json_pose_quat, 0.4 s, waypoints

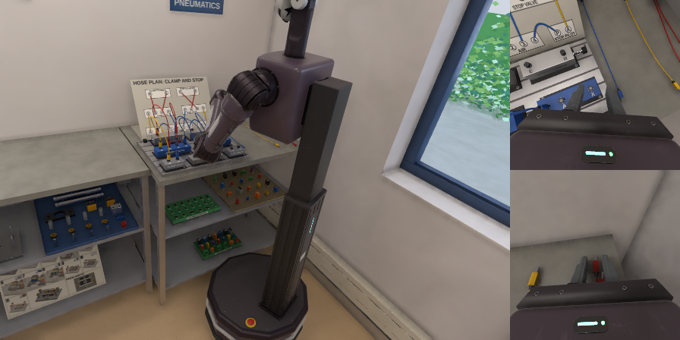R 600 -666 865, 75 -33 -57, -41 -91 0, 27. L 425 -176 970, 39 -42 -82, -74 -68 0, 40. Base. Camera -458 1032 1612, 43 -75 -51, -82 -56 14
{"right": {"position": [0.600, -0.666, 0.865], "rotation": [0.097, 0.868, -0.183, 0.451], "gripper": 0.027}, "left": {"position": [0.425, -0.176, 0.970], "rotation": [0.120, 0.873, -0.384, 0.275], "gripper": 0.040}, "base": [0.000, 0.000, 0.000]}

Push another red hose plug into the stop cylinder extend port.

{"right": {"position": [0.599, -0.666, 0.863], "rotation": [0.097, 0.868, -0.184, 0.451], "gripper": 0.021}, "left": {"position": [0.426, -0.178, 0.969], "rotation": [0.125, 0.866, -0.400, 0.271]}}
